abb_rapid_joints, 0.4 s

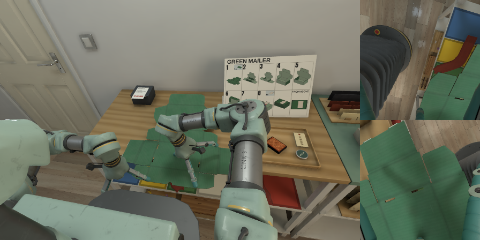R joints 91 12 -110 98 -131 114 102, 455 -99 832, 0 -40 -92, -60 73 -32, 142, tips 0 -109 127, 92 53 133, -104 60 119. L joints 69 43 -82 139 -151 130 91, 325 189 841, 0 11 -99, 73 68 7, 142, tips 0 108 128, 94 -54 130, -92 -53 133. Torso joints 324. Base. Camera 25 -189 1506, 69 22 -69, 20 -97 -11
T_ROB_R: MoveAbsJ [91.5,11.5,-110.5,97.9,-131.0,114.4,101.8], vmax, fine, tool0;
T_ROB_R: g_MoveTo 142.1;
T_ROB_R: Set_thumb [0.0,-108.7,127.3];
T_ROB_R: Set_index [91.9,53.3,132.9];
T_ROB_R: Set_middle [-104.1,59.8,118.9];
T_ROB_L: MoveAbsJ [69.4,42.7,-82.1,138.7,-151.0,129.6,90.8], vmax, fine, tool0;
T_ROB_L: g_MoveTo 142.1;
T_ROB_L: Set_thumb [0.0,107.8,127.5];
T_ROB_L: Set_index [93.9,-54.0,129.9];
T_ROB_L: Set_middle [-92.3,-53.2,132.7];
Set_torso [323.8];
Set_base [0.0,0.0,0.0];

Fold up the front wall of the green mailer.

T_ROB_R: MoveAbsJ [91.4,8.6,-112.8,91.2,-129.7,115.1,97.3], vmax, fine, tool0;
T_ROB_R: g_MoveTo 141.7;
T_ROB_R: Set_thumb [0.0,-109.0,127.5];
T_ROB_R: Set_index [95.8,55.6,128.2];
T_ROB_R: Set_middle [-104.9,61.1,113.3];
T_ROB_L: MoveAbsJ [70.0,42.6,-81.9,135.4,-150.1,128.4,88.4], vmax, fine, tool0;
T_ROB_L: Set_thumb [0.0,108.8,126.6];
T_ROB_L: Set_index [95.1,-55.5,128.4];
T_ROB_L: Set_middle [-95.4,-55.0,128.0];
Set_base [-13.6,0.0,0.0];
